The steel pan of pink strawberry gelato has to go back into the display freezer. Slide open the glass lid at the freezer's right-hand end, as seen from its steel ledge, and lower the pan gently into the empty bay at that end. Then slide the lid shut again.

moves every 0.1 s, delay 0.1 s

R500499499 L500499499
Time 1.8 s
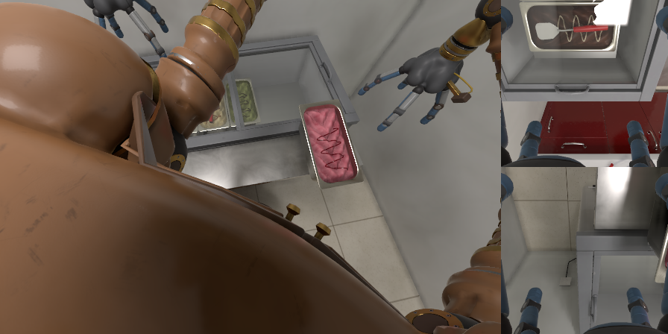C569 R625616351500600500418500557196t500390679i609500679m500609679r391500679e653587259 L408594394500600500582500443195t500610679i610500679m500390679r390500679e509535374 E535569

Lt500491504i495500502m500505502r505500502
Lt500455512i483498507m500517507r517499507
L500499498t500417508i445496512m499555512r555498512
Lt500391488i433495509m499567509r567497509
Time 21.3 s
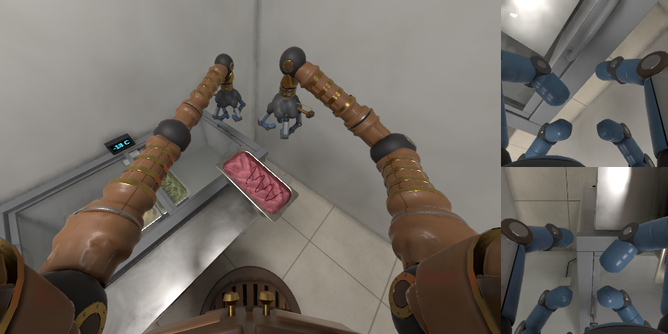C551 R533622395500600500400500498046t500469677i534500632m500534632r466500632e610593338 L471642449500600503438498578046t500532677i534500632m500466632r466500632e438588348 E499551

hold
hold
L499511498
L498523498
L497529499
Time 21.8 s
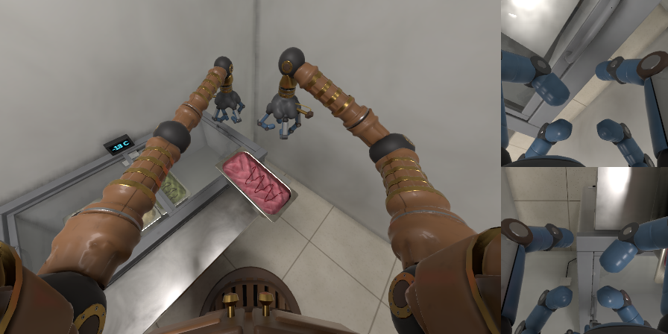C551 R533622395500600500400500498046t500469677i534500632m500534632r466500632e609593338 L471647449500600503438498578046t500532677i534500632m500466632r466500632e439590348 E499551

L496529499
L494523495500501500500
L491515490499501500500
L488506486498500500500
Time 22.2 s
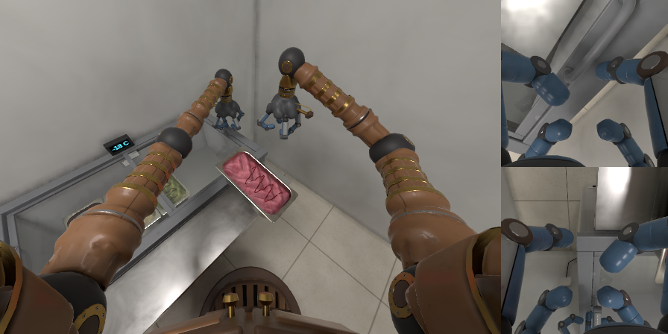C551 R533622395500600500400500498046t500469677i534500632m500534632r466500632e609593338 L468658447500600502438499579046t500532677i534500632m500466632r466500632e437596346 E499551

L486500482498500500500
L479499477t500498498e472518492
L473499471t500494496
L466499465t500493496
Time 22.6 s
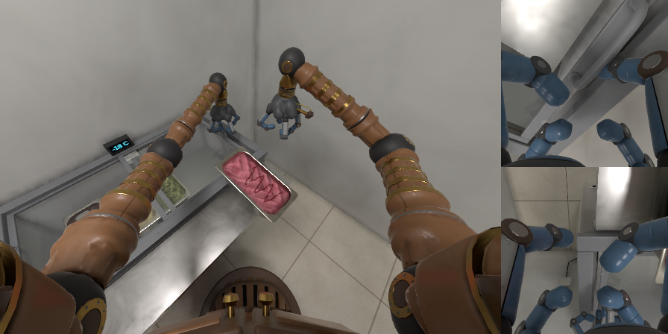C551 R533622395500600500400500498046t500469677i534500632m500534632r466500632e609593338 L460658438500600501438499579047t500532676i534500632m500466632r466500632e423606341 E499551

L463499461t500493496
L462499460t500495497e459523478
L463499459t500499498e452512478
L463499459t500501498e448502478
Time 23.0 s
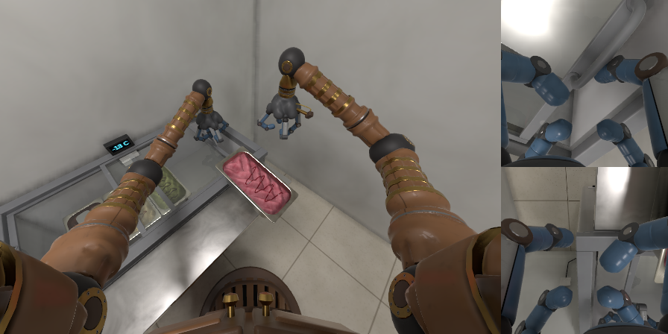C551 R533622395500600500400500498046t500469677i534500632m500534632r466500632e610593338 L443658419500600502438498579044t500529674i534500632m500466632r466500632e403619329 E499551

L462499460t500502499e447495477
L461499461t500500498e446489475
L459499461t500497497e446484473
L460498461t500493496e448479472
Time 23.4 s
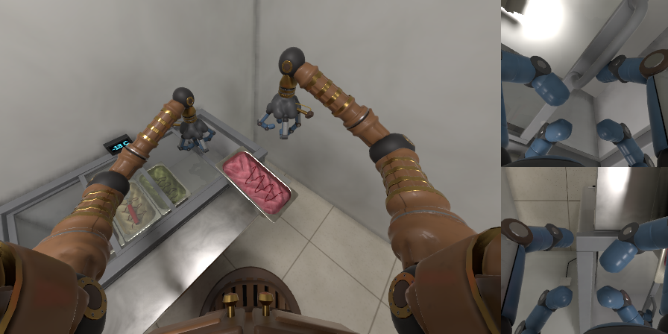C551 R533622395500600500400500498046t500469677i534500632m500534632r466500632e610593338 L428658405500600502439499579045t500530672i534500632m500466632r466500632e378616316 E499551

L461497462t500490495e450473471
L462497462t500490495e452468469
L463498461t500492495e454465467
L466499463e463471468
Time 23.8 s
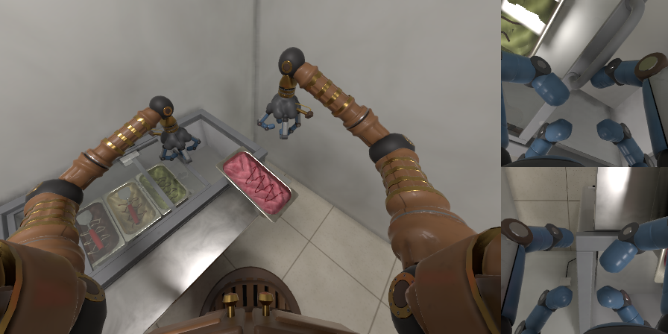C551 R533622396500600500400500498046t500469677i534500632m500534632r466500632e610593338 L413658388500600501439499579036t500521668i534500632m500466632r466500632e356604301 E499551

L470499468t500500498e475487471
L477499476t500504500e485498477
L484500483t500509503
L491499491t500513506
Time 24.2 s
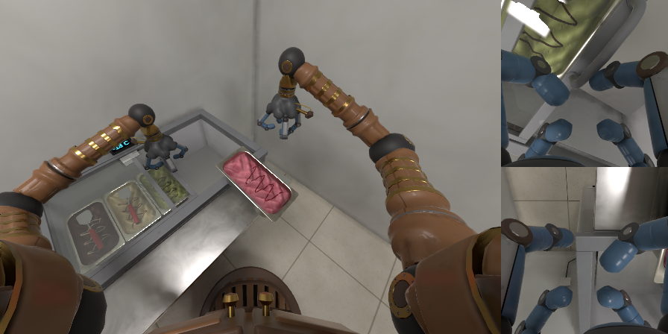C551 R533622396500600500400500498046t500469677i534500632m500534632r466500632e610593339 L402658377500600501438500579038t500523666i534500632m500466632r466500632e347601289 E499551

Lt500513508
Lt500505503
Lt500494497
Lt500491497
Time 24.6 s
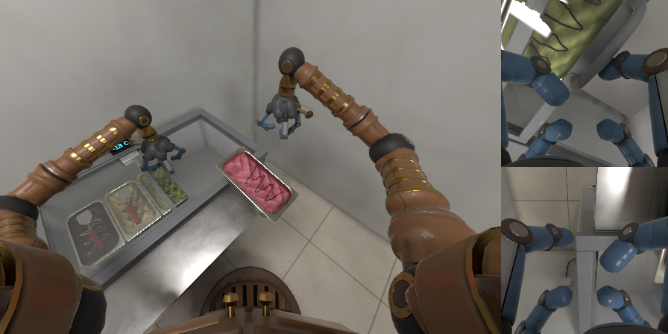C551 R533622396500600500400500498046t500469677i534500632m500534632r466500632e610593339 L401659376500600500438500579047t500532672i534500632m500466632r466500632e347601288 E499551

hold
L502498499t500492498
L503498500t500492497
Lt500493498
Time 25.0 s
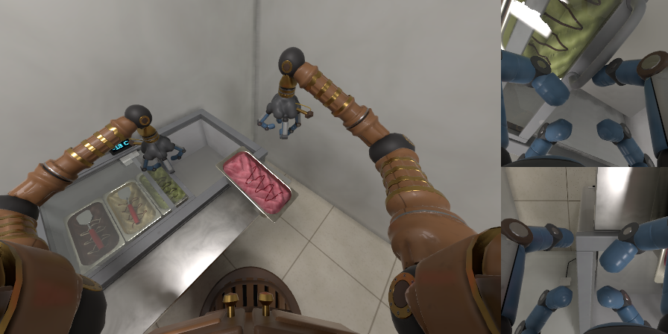C551 R533622396500600500400500498046t500469677i534500632m500534632r466500632e610593339 L402658377500600500438500579035t500521668i534500632m500466632r466500632e347601288 E499551

Lt500500501
L501499499t500504501
Lt500505501
R501499497500501500500 Lt500504501
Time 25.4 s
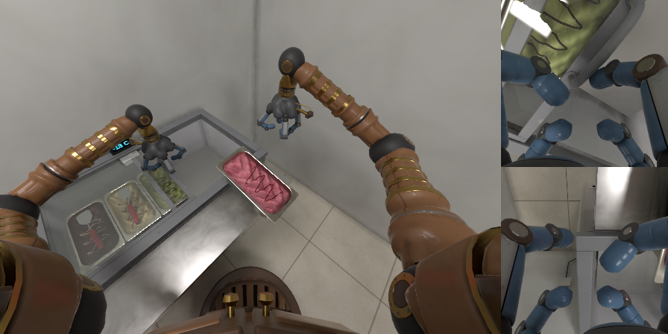C551 R533622396500600500400500498046t500469677i534500632m500534632r466500632e610593339 L402658377500600500438500579038t500524669i534500632m500466632r466500632e347601289 E499551

R502498489500505500500e507494498
R504496480500509500500e515485496 L502497500t500502502
R506493470500513499500e522479493 L505488502t500502502
R506492463499516499500e524475491 L508478503t500502503e502484514
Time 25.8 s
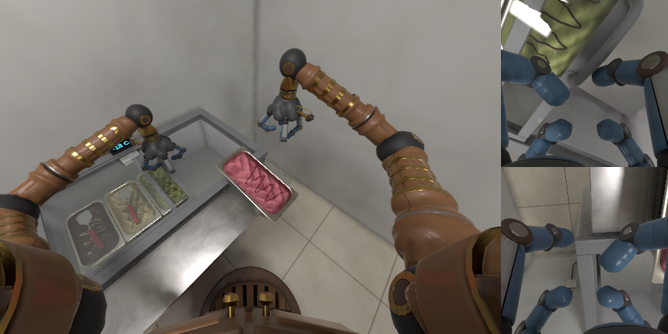C551 R534620386502600500401502514046t500469677i534500632m500534632r466500632e616587337 L403655378500600500438500579041t500527672i534500632m500466632r466500632e347600290 E499551

R506493461499518500500e524471490 L510467502e497465515
R505494461499518500500e524467490 L513459500t500499499e498462515
R507494461498518499500e523464488 L520457496501500501500e500459516
R508494461498518499500e522461486 L528459492501500502500e503458518
